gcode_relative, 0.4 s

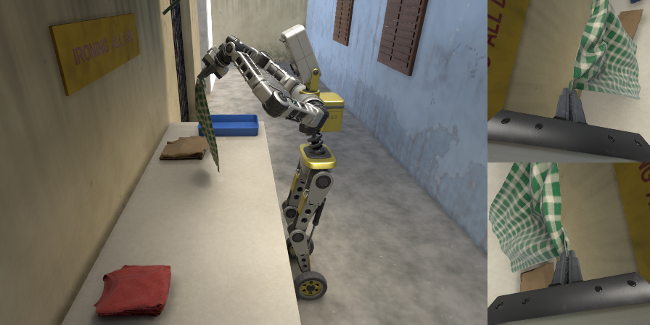R 575 -117 577, 71 39 -59, 64 0 77, 3. L 572 161 600, 71 -37 -60, -64 -1 -77, 3. Base. Camera 437 1657 923, -3 -89 -45, -100 4 -1

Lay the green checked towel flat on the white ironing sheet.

T1 G91 G1 X58.7 Y9.0 Z-25.7 A-1.0 B-7.2 C-1.2 S5.4
T2 G91 G1 X57.7 Y6.8 Z-8.8 A1.0 B-7.7 C1.6 S0.0
